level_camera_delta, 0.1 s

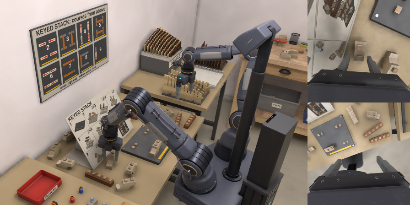R 218 808 1465, 0 100 0, 66 0 75, 110. L -155 1056 1190, 0 100 1, 99 0 -16, 52. Base. Camera 1105, 3 52 86, 100 -6 0

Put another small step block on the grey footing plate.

R500500500 L500506501500500500500
